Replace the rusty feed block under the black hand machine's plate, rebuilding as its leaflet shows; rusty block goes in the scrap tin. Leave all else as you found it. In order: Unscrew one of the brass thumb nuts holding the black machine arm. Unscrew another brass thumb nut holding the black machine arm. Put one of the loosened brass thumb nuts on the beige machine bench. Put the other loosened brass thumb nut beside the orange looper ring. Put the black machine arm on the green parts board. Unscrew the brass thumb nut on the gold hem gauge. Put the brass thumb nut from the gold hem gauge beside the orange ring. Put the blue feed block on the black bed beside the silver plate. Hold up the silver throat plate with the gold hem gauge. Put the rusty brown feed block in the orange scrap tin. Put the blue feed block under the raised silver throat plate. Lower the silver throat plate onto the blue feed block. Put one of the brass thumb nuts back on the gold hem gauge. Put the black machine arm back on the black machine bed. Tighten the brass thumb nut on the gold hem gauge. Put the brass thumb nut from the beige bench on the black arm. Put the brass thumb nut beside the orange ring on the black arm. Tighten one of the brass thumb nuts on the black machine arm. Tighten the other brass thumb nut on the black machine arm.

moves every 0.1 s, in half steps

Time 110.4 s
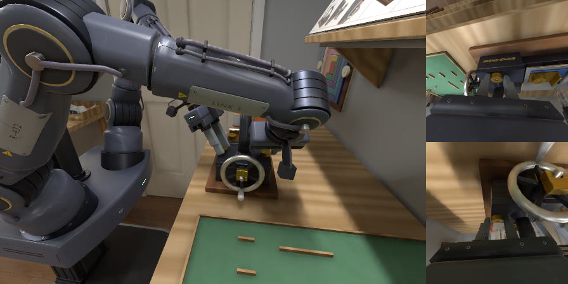C527 R535562361501573568400500502030e459499313 L509562364545586479542500591027e442476434

hold
hold
R502498499500502500500 L498498501500502500500
R502498499500514500500 L498498501500512500500
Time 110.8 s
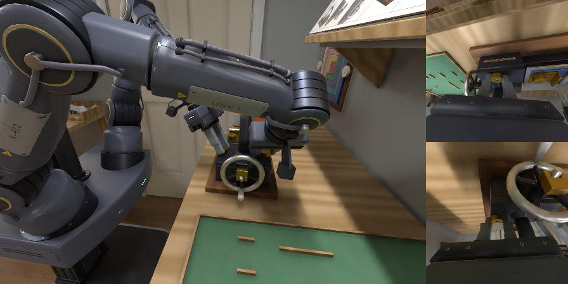C527 R534562361501573568400499503025e459499313 L508562364545587478543500590024e442476434

R502498499500526500500 L497498499500524500500
R502498499499530498500 L497498499500532500500
R503498501499530498500 L497498499500532500500
R503498501502520499500 L497498499500522500500
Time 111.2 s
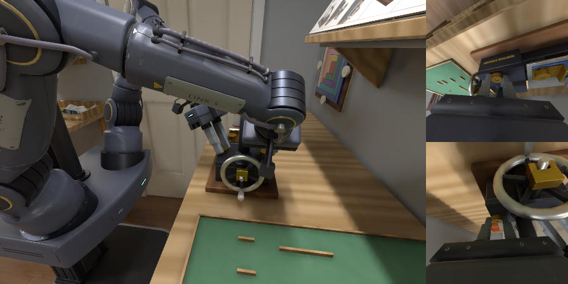C527 R535562361516573566403500523024e453493312 L508562364540587470559500580024e443477438

hold
hold
hold
R500498500499502498515 L498498501499504498515
R500498500499502498514 L498498501499504498514
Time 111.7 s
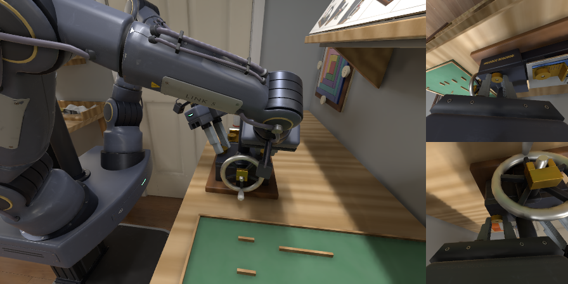C527 R535562361516573567403500524024e452493312 L508562364540587469561500579024e444477439

hold
L498498501500502500500
hold
R500498500500500500500
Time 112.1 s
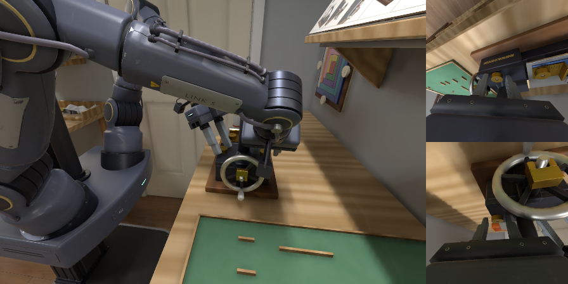C527 R535562361517573566403500524038e452493312 L508562364539586469561500579038e444477439

R497488497500502500500 L496488502500500500532
R496468491500504500500 L491468504
R489452474502512499500 L478454514501496502500
R479448450502524499500 L457452531502490504500
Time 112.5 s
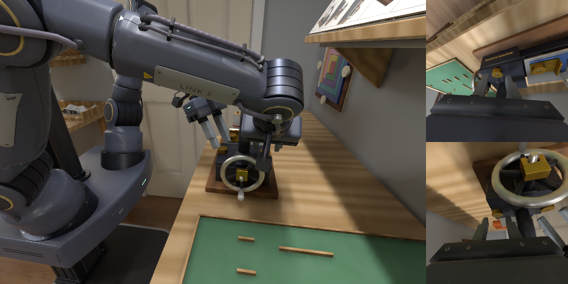C527 R535556358519573566404500528038e448490311 L507557365539587470561501580041e440476442

R461448434500530500500 L439456545504486505500
R441446432496528502500e408450487 L429456554504482505500
R424452439493524503532 L428458555504482505500
R414458445492524506500 L427458557505482507500
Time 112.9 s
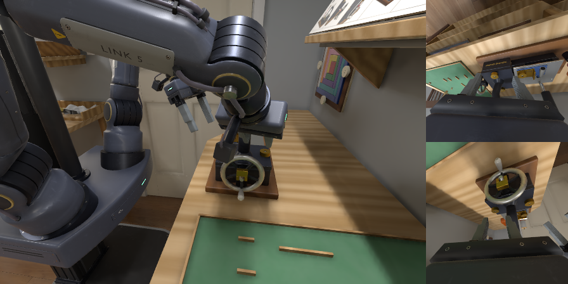C527 R524546345532574559412500547038e430480308 L493548375540589476551500586070e427475452

R407466450492524506500 L435464551505484507500
R401474457492522506500 L449472539502488506500
R397480463492522508500 L467484525502492504500
R394484465492522508500 L485492511
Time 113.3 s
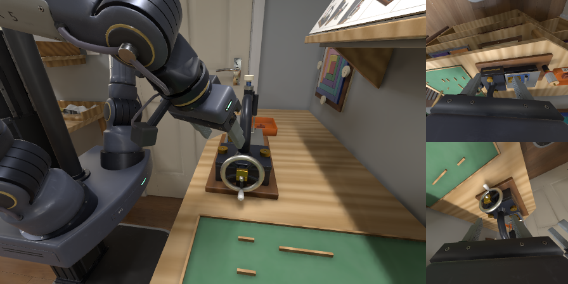C527 R504540335538578549421500561070e405476304 L482542384539590481543500590070e418477460

R406486468492520506500
R426488475493516505500
R453492485495510504500
hold
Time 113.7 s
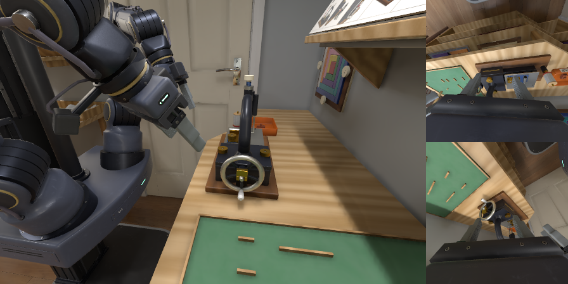C527 R488538329541581541429500571070e387478300 L482542384538591482543500590070e418477460

R494498501
hold
hold
hold
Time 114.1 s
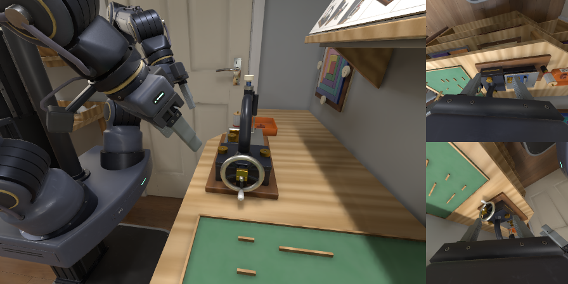C527 R487538329541582540429500571070e386478300 L482542384538591482543500590070e418477460

hold
hold
hold
hold
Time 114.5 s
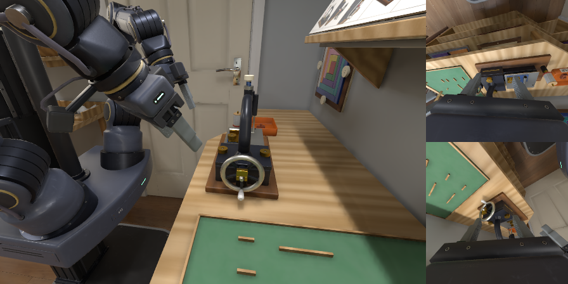C527 R487538329541582540429500571070e386478300 L482542384538591482543500590070e418477460

hold
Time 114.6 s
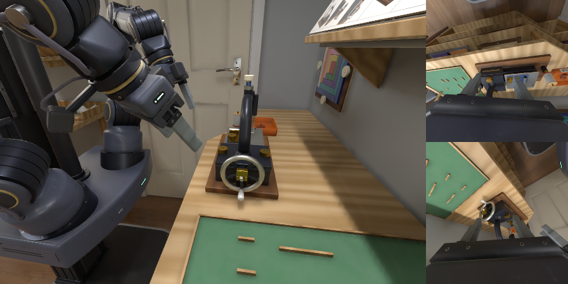C527 R487538329541582540429500571070e386478300 L482542384538591482543500590070e418477460

hold
hold
hold
hold
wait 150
done
